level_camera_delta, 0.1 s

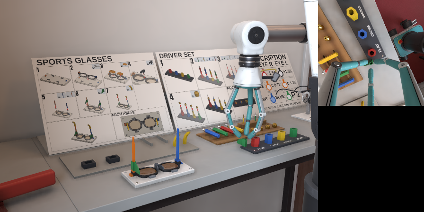R 259 322 944, 1 100 0, -44 0 -90, 21, tips 0 -17 199, 15 8 199, -15 8 199. Camera 369, 0 24 97, 100 0 0

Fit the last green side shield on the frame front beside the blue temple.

R499501500500500501499t500500500i499499500m500500500
